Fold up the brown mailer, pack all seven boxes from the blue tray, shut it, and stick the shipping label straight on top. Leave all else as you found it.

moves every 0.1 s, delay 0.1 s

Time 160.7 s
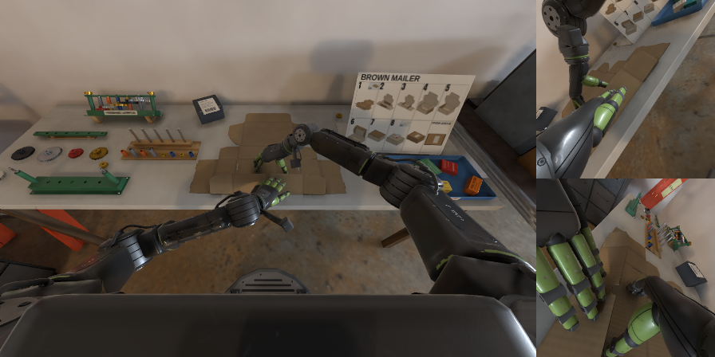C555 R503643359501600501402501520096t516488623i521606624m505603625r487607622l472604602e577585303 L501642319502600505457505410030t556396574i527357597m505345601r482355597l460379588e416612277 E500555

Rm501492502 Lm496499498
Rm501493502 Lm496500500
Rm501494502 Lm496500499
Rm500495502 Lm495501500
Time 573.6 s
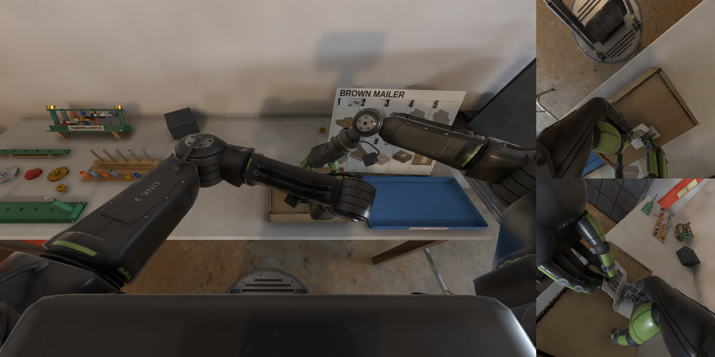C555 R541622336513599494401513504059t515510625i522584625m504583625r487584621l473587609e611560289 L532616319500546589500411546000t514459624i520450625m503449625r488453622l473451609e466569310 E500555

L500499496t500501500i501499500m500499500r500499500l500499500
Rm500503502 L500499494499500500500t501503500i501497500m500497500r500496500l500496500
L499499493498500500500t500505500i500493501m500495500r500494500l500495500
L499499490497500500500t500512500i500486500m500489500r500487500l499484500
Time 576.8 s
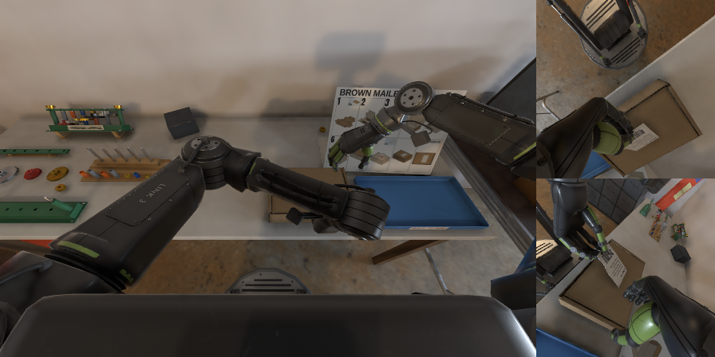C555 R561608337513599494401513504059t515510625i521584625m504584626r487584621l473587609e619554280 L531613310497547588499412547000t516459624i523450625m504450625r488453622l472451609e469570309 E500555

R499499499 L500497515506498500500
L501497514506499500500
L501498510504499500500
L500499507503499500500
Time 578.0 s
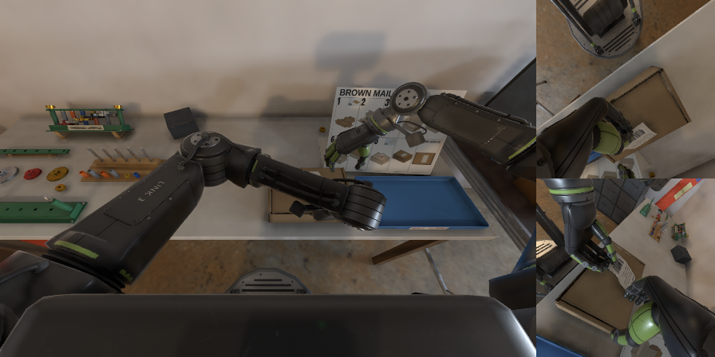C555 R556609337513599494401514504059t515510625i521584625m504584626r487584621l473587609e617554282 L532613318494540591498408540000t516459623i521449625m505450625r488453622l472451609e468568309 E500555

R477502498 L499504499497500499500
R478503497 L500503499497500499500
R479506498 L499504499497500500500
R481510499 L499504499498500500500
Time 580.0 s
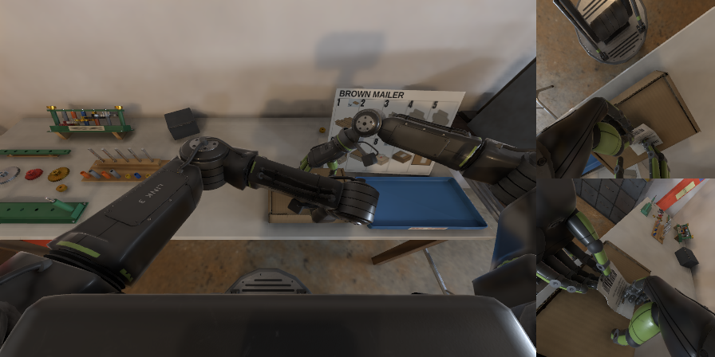C555 R541623337511599495401511504058t515510625i521584625m504582624r487584621l473587609e611561289 L532618317495548588497412548003t516462623i522445626m501444626r488449622l472447609e467571309 E500555

Rm498509503 L500497487495500500500t500508501i499486500m501488499l500485500
Rm498509503 L500497484494500499500i499490499m504490499r500492500l501491499
Ri500501500m498509503 L500497484494500499500t499501501i498495498m504496499r500493500l501498499
Rm498509503 L499498484495501500500i498498498m503499499
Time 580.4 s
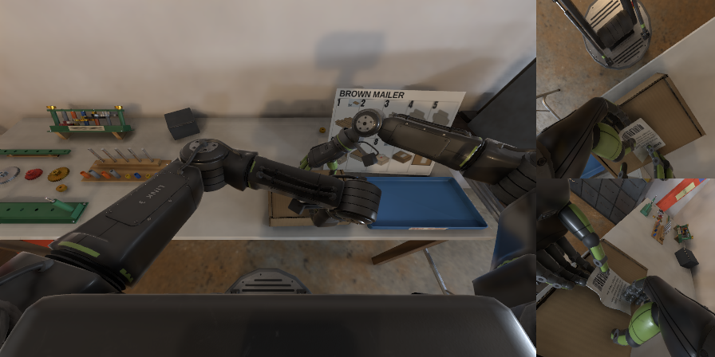C555 R541623337511599495401511504060t515510625i521586626m504584625r487584621l473587609e611561289 L532618313495554584497416554025t515471624i521431625m504431625r488438622l472434609e468572309 E500555

Ri500499500m498508502 L499499484495501500500i499501499m500504500
L499499489495500500500i501504501
Ri500498500 L499499491495500500500i501505502m499504501
L499500493497500499500i501503501
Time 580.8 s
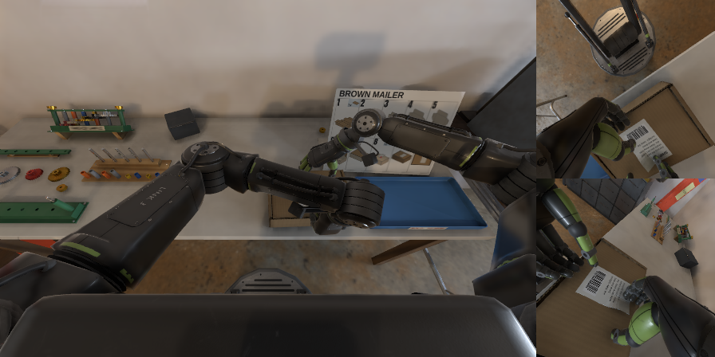C555 R541623337511599495401511504060t515510625i521585626m504585625r487584621l473587609e611561290 L532618307496560580497420560022t515471625i521434625m504434625r488435622l473433609e468573309 E500555

L499500495498500499500i500502500
L499500498
hold
Rm499507503
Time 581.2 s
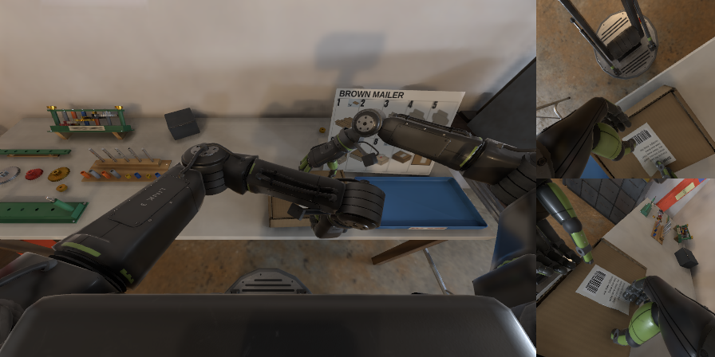C555 R541623337511599495401511504060t515510625i521584626m504585625r487584621l473587609e611561290 L532618306496562579497421561021t515471625i521435626m504435625r488435622l473433609e468574309 E500555

hold
hold
hold
R502508499m499507502
L499500501
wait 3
R500498499m499506502 L496494499499501500500
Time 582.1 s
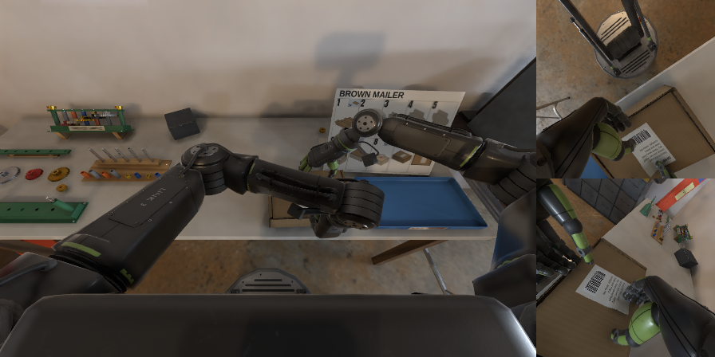C555 R541623337511599495401511504060t515510625i521584626m504585625r487584621l473587609e611561290 L532618306496562579497421561021t515471625i521435626m504435625r488435622l473433609e468574309 E500555

R496490499498499496500 L493488498498502500500e496490505
R484489498498496496500 L490484496497502500500e493481508
R475494497498494496500m500497499 L487483495497502500500e491476509
R480504498498495497500m501495498 L485483496497502500500e489475509
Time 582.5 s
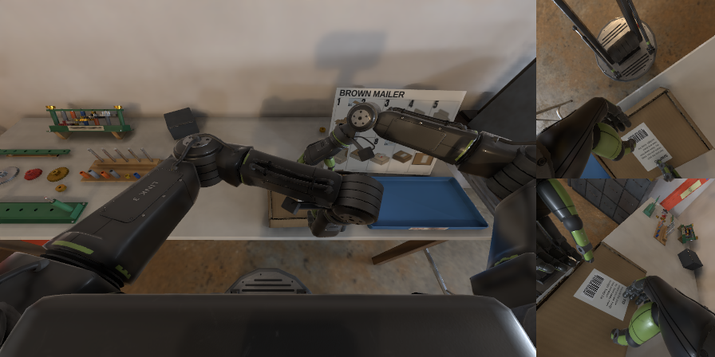C555 R535620336516599493401516498062t515510625i521584626m503590627r487584621l473587609e606559294 L528612304498565576499424565020t515471625i521435626m504435625r488435622l473433609e464566311 E500555

R492512498499498498500m501495499 L484484498497502500500e486476508
R499510498m501497499 L484486500497502500500e483478507
R501505498 L482488503497502500500e480483506
R504497499m500500501 L481491506497502501500e479485505
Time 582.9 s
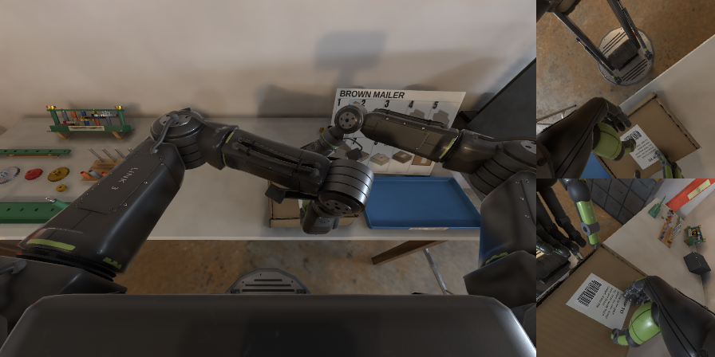C555 R533622336516598493401516497059t515510625i521584626m504584624r487584621l473587609e605561296 L521606304501568573501427568020t515471625i521436626m504435625r488435622l473433609e457557315 E500555

R509489499 L481491507497502501500e479482504
R521489500 L480492507498502500500e477486503
R530496500 L480493507498502500500
R522506500 L480492507497501500500
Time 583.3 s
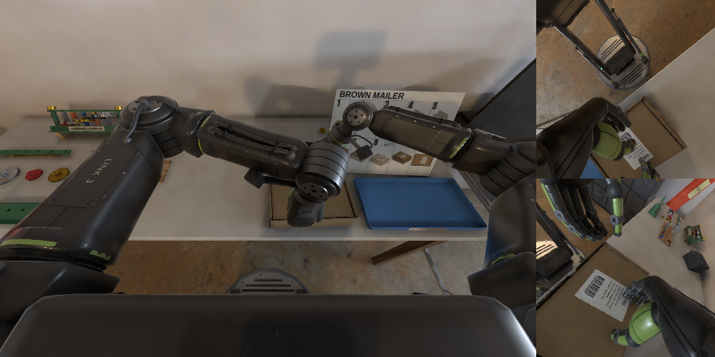C555 R542620336517598493402517497060t515510625i521584626m504584625r487584621l473587609e609559291 L513604307503571571503429571020t515471625i521436626m504435625r488435622l473433609e447552316 E500555

R509513500 L481492507497501500500
R501510500 L480493508498502500500
L480493509498502501500
R502497499 L481494509498502501500
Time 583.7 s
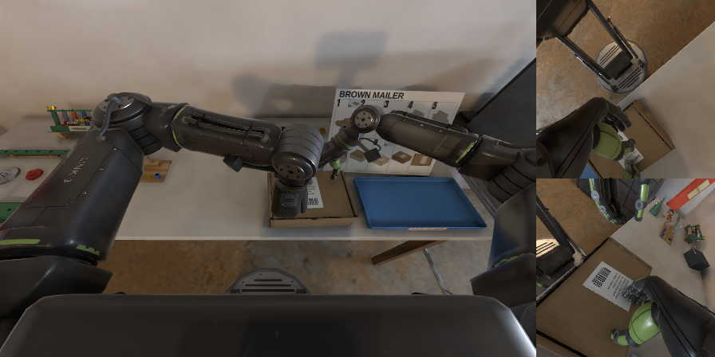C555 R544623337517598493401516496058t515510625i521584626m505582624r487584621l473587609e610561291 L505601311505574568505432573020t515471625i521436626m504435625r488435622l473433609e437551316 E500555

R504489499m499503502 L481494508498502500500
R508489499m499501501 L481493508498501500500
R512495499 L480493507498501501500
R509505500m500499499 L480493507497502501500
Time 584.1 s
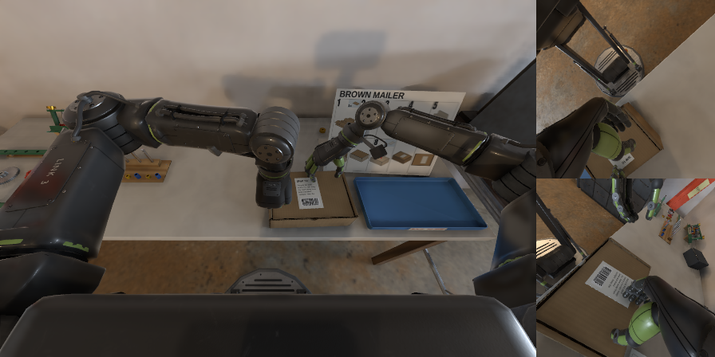C555 R548620336517598493402517497060t515510625i521584626m503585626r487584621l473587609e612559288 L497599315506576565508435575020t515471625i521436626m504435625r488435622l473433609e428550314 E500555

R503512500 L480493508497502500500
R500510500 L480493508498502500500
R500506499 L482494507498502500500
Rm500502502 L489496505
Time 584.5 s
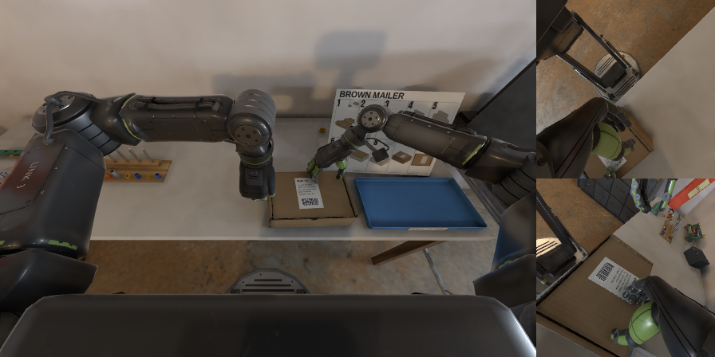C555 R548623337517598493401516497058t515510625i521583625m504582624r487584621l473587609e612561289 L489596319508578562510438578020t515471625i521436626m504435625r488435622l473433609e419550312 E500555

Ri500501500m500503502 L496499502
Rm500504502
hold
Ri499502500m500505502
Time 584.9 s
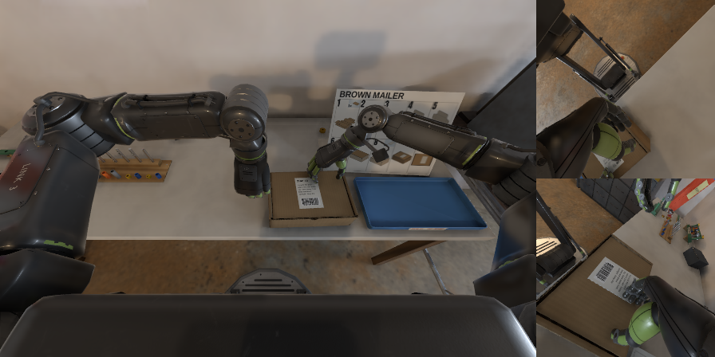C555 R548623337516598493401516496058t515510625i521583625m504582624r487584621l473587609e612561289 L488596319508579561510438578020t515471625i521436626m504435625r488435622l473433609e418550312 E500555

hold
Rm500506503 L500499499
Rm499506503 L500499498
Rm499507503
hold
Ri501499500m499508503
hold
